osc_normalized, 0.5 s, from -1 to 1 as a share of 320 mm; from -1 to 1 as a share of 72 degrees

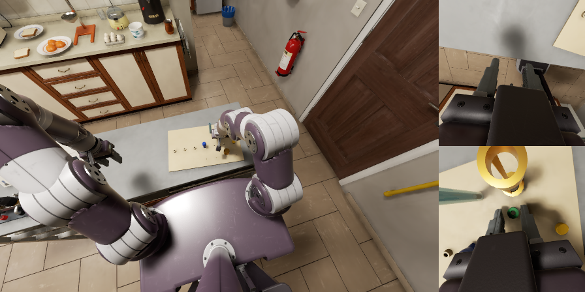R 501 -160 856, 38 -8 -92, -21 -98 0, 31. L 380 347 1070, 0 0 -100, 0 -100 0, 44. Base. Camera 4 -16 1712, 45 -13 -89, -27 -96 0

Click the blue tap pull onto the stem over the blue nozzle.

[0.015, -0.006, -0.033, 0.000, 0.000, 0.000, 0.35, 0.000, 0.000, 0.000, 0.000, 0.000, 0.000, 0.07, 0.000, 0.000, 0.000]
